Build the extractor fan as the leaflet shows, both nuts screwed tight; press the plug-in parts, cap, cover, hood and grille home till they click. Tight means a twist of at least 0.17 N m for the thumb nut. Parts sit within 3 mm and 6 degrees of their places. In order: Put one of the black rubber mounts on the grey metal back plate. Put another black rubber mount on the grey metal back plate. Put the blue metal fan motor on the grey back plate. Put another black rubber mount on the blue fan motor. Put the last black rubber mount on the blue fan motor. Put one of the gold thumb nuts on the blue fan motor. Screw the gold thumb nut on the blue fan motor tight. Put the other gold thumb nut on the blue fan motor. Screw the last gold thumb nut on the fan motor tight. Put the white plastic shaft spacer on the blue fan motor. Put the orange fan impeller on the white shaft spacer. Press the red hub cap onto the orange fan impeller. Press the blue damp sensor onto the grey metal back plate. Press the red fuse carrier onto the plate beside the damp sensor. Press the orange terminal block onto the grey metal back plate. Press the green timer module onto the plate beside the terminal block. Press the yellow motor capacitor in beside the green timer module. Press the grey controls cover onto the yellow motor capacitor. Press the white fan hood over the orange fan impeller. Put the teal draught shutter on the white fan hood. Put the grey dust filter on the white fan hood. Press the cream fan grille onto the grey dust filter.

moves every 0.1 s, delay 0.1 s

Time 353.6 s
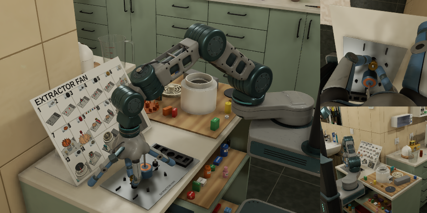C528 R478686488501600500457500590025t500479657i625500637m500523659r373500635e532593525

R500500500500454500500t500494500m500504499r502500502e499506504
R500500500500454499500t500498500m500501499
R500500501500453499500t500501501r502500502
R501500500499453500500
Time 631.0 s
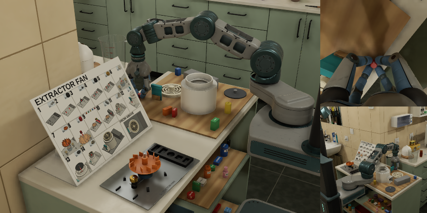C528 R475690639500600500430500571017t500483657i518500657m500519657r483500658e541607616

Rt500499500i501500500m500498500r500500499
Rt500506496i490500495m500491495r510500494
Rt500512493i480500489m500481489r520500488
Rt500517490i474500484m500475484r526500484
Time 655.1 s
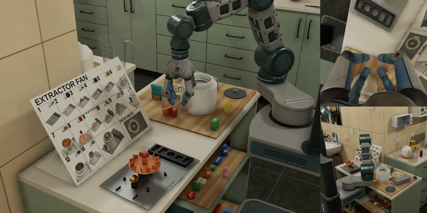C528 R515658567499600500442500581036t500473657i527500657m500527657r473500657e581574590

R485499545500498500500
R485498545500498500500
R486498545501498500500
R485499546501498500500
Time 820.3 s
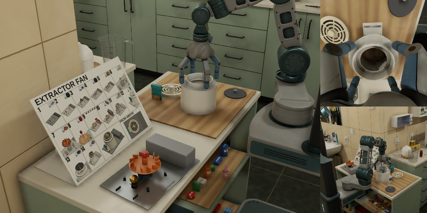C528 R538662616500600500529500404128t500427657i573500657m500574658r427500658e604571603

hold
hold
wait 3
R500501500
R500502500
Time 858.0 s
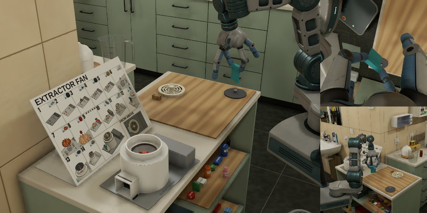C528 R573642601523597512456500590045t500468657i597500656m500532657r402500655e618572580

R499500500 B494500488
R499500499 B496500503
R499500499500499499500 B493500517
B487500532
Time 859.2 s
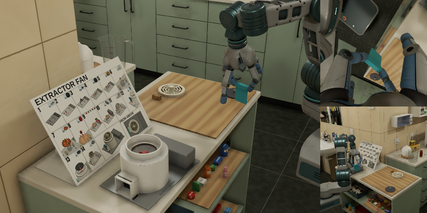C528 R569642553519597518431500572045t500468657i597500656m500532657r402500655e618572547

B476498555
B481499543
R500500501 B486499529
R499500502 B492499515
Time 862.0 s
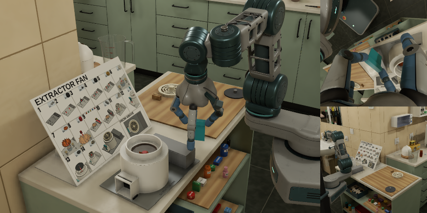C528 R524642500507597525404500527045t500468657i597500656m500532657r402500655e569572520

B529498431
B527498435
B524499442
B520499452
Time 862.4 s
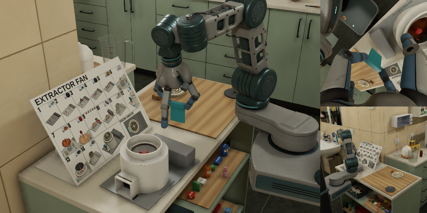C528 R512642528512597523412500547045t500468656i597500656m500532657r402500655e560572537

R501500499 B515499463
B510500476
B504500490
R500499498
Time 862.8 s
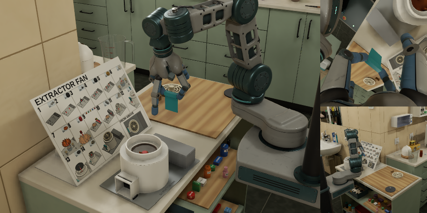C528 R508642543515597521418500557045t500468656i597500656m500532657r402500655e557572547

hold
hold
hold
hold
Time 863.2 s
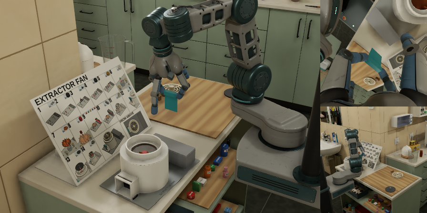C528 R508642543515597521418500557045t500468656i597500656m500532657r402500655e557572547

R492501484499500501500
R483501468497500502500e490503489
R480501460497500502500
R480501461496500503500
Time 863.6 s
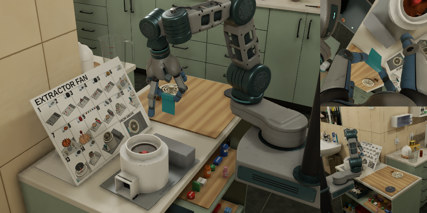C528 R504642537514597519418500557045t500468656i597500656m500532657r402500655e554572544

R480501461496500503500
R480501462496499503500
R478501460496499503500
R478501461496500503500
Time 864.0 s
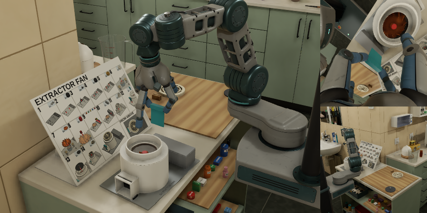C528 R496643520511598515418500557045t500468656i597500656m500532657r402500655e547576536

R478501462496500503500
R479502463496500503500
R481503465
R482503467
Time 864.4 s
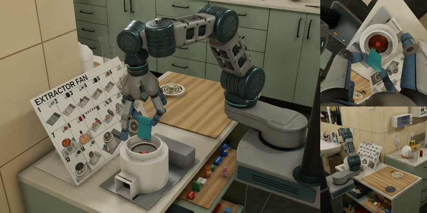C528 R486644503507599510418500557045t500468656i597500656m500532657r402500655e539580526

R482504467
R482504468
R483504468
R484505469
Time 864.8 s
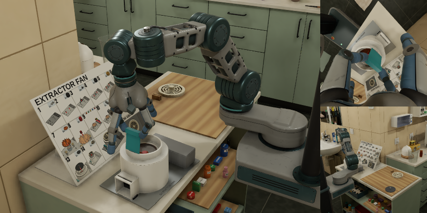C528 R479646489507599509418500557045t500468656i597500656m500532657r402500655e532582515

R489509479501500500500
R494514491502500500500
R497516497503500499500
R498516499503500498500
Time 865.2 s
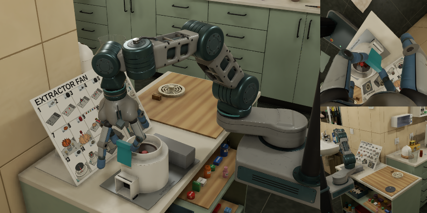C528 R474650480507599511418500557045t500468656i597500656m500532657r402500655e527585505

R499515498504499498500
R499514500505500497500
R499514499505500496500
R500514498505500496500
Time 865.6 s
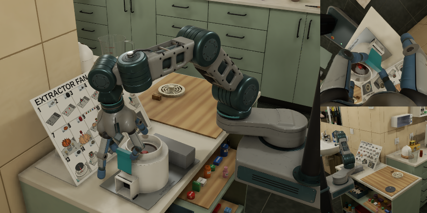C528 R473657480511598517418499557045t500468656i597500656m500532657r402500655e524587500

R501508500
hold
hold
hold
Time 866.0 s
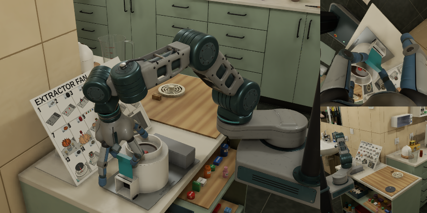C528 R473661479515597521418500557045t500468656i597500656m500532657r402500655e522587495

hold
R499502501
R498503501
R497503501
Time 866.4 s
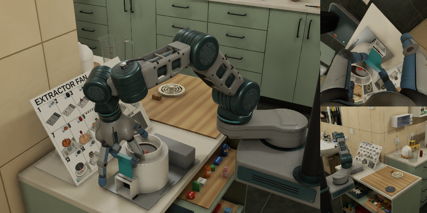C528 R473661479514597521418500557045t500468656i597500656m500532657r402500655e522587496

R498503500
hold
R499500501
hold
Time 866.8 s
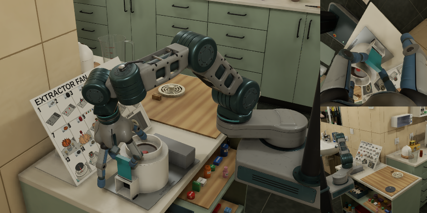C528 R472662479515597521418500557045t500468656i597500656m500532657r402500655e521589496

hold
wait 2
R500501500
hold
R500502501
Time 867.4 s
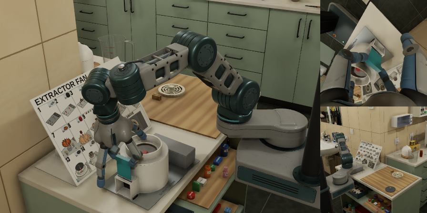C528 R472662480514597521418500557045t500468656i597500656m500532657r402500655e521589496

hold
R500502500
hold
R500502500
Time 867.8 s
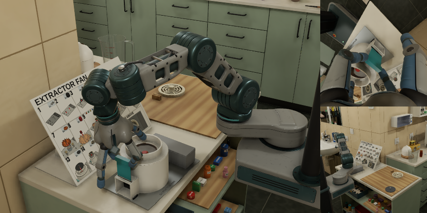C528 R472663480515597521418500557045t500468656i597500656m500532657r402500655e521590497

hold
R500502501
R500502500
hold
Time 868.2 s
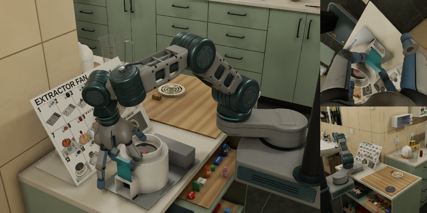C528 R472664480514597521418500557045t500468656i597500656m500532657r402500655e521590497

R500501500
R500502500
R500502501
R500502500
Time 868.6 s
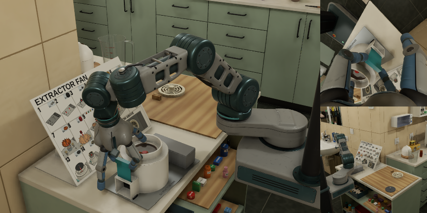C528 R472665480515597521418500557045t500468656i597500656m500532657r402500655e521591498

R500502500
R500503500
R500504500
R500504500
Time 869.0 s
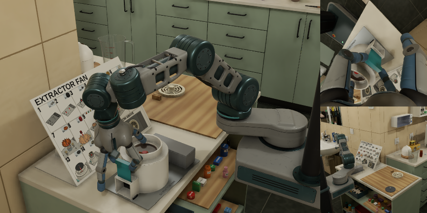C528 R472666480514597521418500557045t500468656i597500656m500532657r402500655e520592498

R500504500
R500504500
R500504501
R500504500
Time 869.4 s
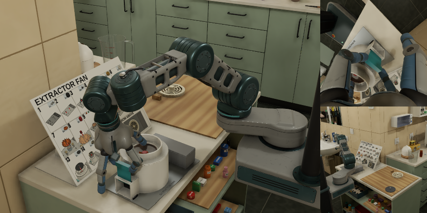C528 R472668480515597521418500557045t500468656i597500656m500532657r402500655e520594499

R500504500
R500504500
R500504500
R500504501
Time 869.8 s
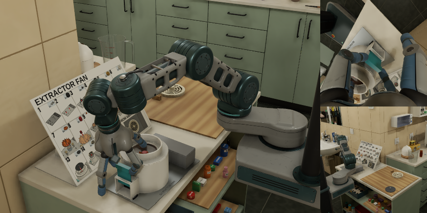C528 R472670480515597521418500557045t500468656i597500656m500532657r402500655e520596499

R500504501
R500504500
R500503500
hold
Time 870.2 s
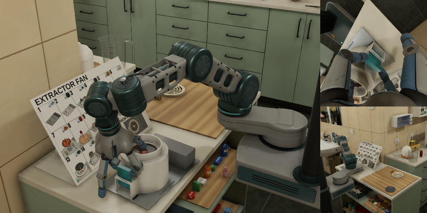C528 R472672480515597521418500557045t500468656i597500656m500532657r402500655e520598500

Rt500506499m500488496
hold
hold
Rr494500497
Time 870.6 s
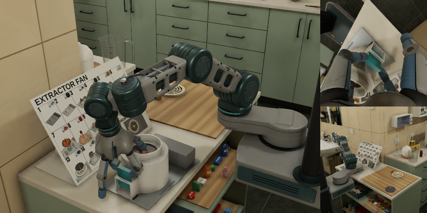C528 R472672480515597521418500557045t500468657i597500656m500532657r402500655e520598500

hold
hold
Rr494500497
R500500500501500500500r494500497
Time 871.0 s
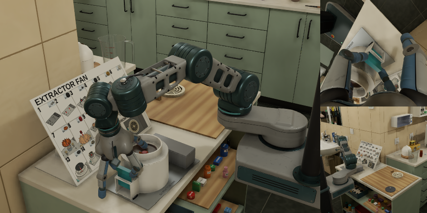C528 R472672480515597521418500557045t500468657i597500656m500531657r397500653e520598500

Rr495500497
Rm500489496r495500497
Rr495500496
hold
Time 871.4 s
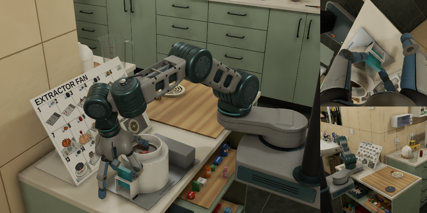C528 R472672480515596522418500557045t500468657i597500656m500531657r391500650e519598499

hold
hold
R500501501
R500502501
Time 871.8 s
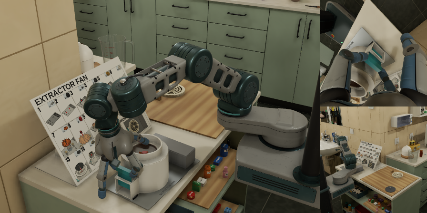C528 R472672480515596522418500557045t500468657i597500656m500531657r388500647e519598499

R499503500
R500503500
R500503500
R500502501
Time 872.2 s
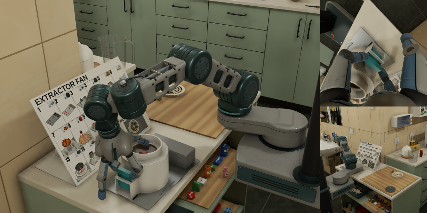C528 R472673480515596522418500557045t500468657i597500656m500531657r387500647e519599500

R500502501
R500502500
R500502500
R500502500
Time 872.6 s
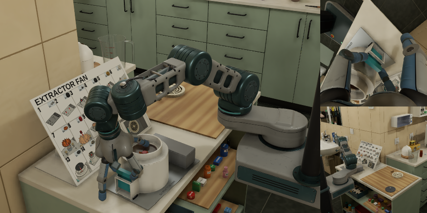C528 R472674480515596522418500557045t500468657i597500656m500531657r387500647e519600500

R500502500
R500502501
hold
hold
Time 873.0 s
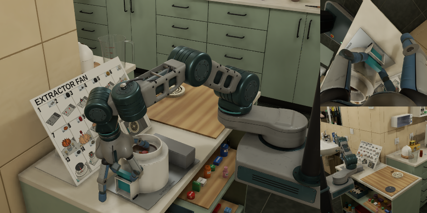C528 R472675480515596522418500557045t500468657i597500656m500531657r387500647e519601500

R500500500
hold
hold
R500501500
R500502500
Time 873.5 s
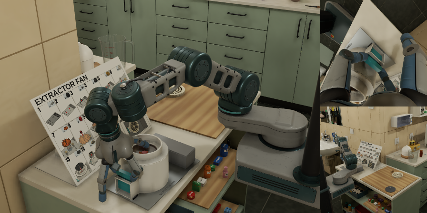C528 R472675480515597522418500557045t500468657i597500656m500531657r387500647e519601500

R500503501
hold
R500502500
R500502500
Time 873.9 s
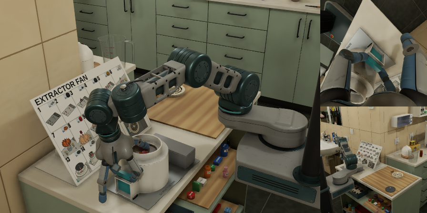C528 R472676480515597522418500557045t500468657i597500656m500531657r387500646e519602500

hold
hold
Rt500496500m500502500r495500496
Rt500496499m500502499
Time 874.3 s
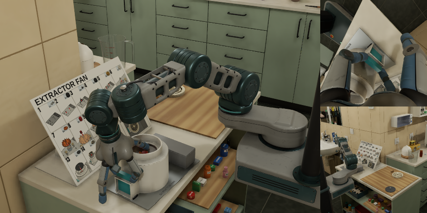C528 R472676480515597522418500557045t500468657i597500656m500531657r387500646e519602500

Rr495500496
Rt500496499m500502499r495500496
Rt500494501m500504501r495500496
Rt500493501m500505501
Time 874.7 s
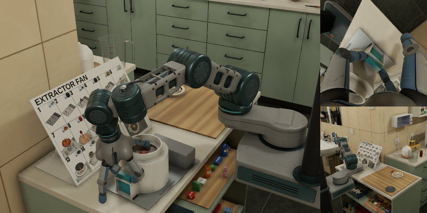C528 R472676480515597522418499557053t500462656i597500656m500534656r381500641e519602501

Rt500492501m500506501r497500497
Rt500493500m500505501r497500498
Rt500494500m500505501r498500499
Rt500495500m500505501r498500499
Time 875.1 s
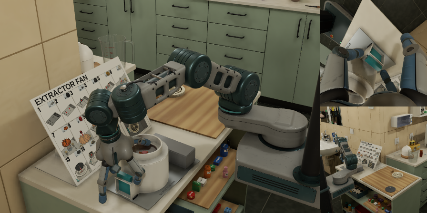C528 R472676480515596522418499557068t500453657i597500656m500540657r377500638e519602501

Rm500504500r498500498
Rm500504500
R500499500m500504500
R500491500m500504500
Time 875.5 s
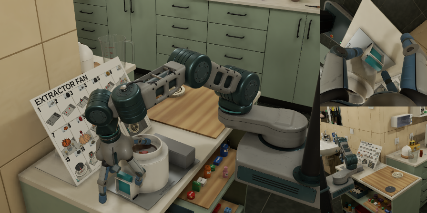C528 R472676480515596522418499557077t500449657i597500656m500545658r375500636e519602501

R500482499m500504500
R500477499m500504500
R500477500m500504500
R500477500
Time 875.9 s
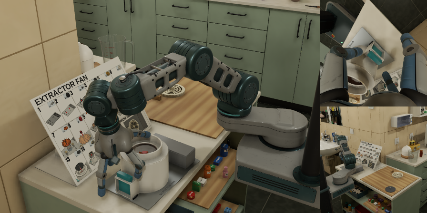C528 R472669480515597521418500557081t500449657i597500656m500549658r375500636e520596499

R500478500500500500500
R502479502497500502500
R505479506494500505500
R506478511492500506500e516498544
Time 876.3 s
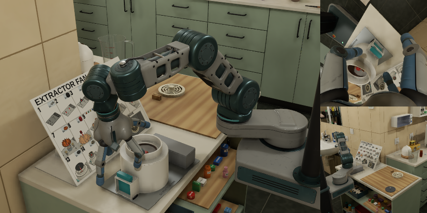C528 R472660480512598518418500557083t500449657i597500656m500551658r375500636e522588498

R506479507492500505500
R504487503494500503500
hold
hold
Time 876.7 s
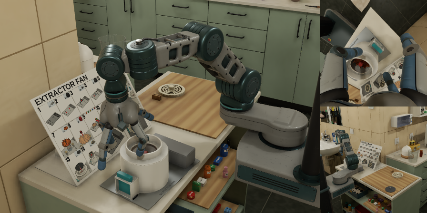C528 R474653482506599509418499557083t500449657i597500656m500551658r375500636e528588512

hold
hold
Re502497505
hold
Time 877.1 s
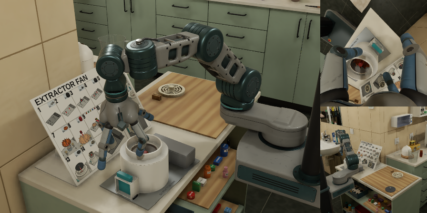C528 R474653482506599509418500557083t500449657i597500656m500551658r375500636e528588513

Re502492508
Re502489509
Re502489506
R501499502t500505500i527500482m500495500r501500502e503488505
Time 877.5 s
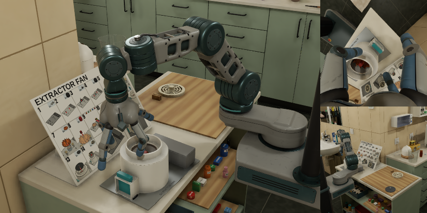C528 R474653482506599509418500557083t500449657i597500656m500551658r375500636e529585515

R508498513499500501500t500512500m500488500
R516497528497501502500t500512500m500488500
R521496536496501502500t500512500m500488500
R522496536497501502500t500512500m500488500
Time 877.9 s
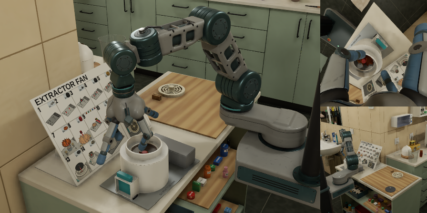C528 R478652490504600507418499558061t500461658i623500639m500541658r376500638e534579523

R522497535497501501500t500512500m500488500
R522496536497501501500t500502499m500497499
R522496537497501501500t500505498i497500503m500492497r502500502
R522497536497501501500t500501500i501500500m500498500r501500500
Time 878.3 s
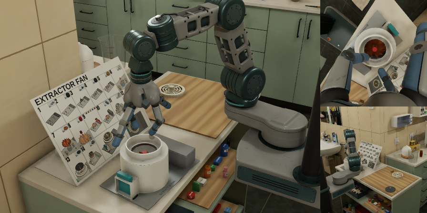C528 R488651505501600503419499559041t500471657i624500638m500530657r376500638e546574538

R523500537498501501500t500505500i498500501m500494499r501500501
R524503538t500506498i497500503m500492497r505500504
R525505538t500501501i501500499m500499501r499500499
R525505538t500500501i501500499m500500501r499500499
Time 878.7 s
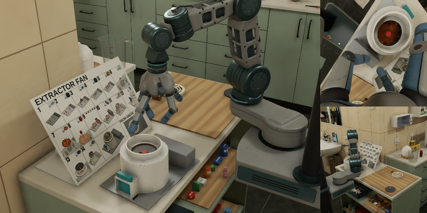C528 R498652521499600500420499560027t500477656i621500640m500523655r379500641e560570550

R525505539t500498501i502500498m500503502r497500497
R526505539t500499500
R525504538i501500499m500501501
R525504538
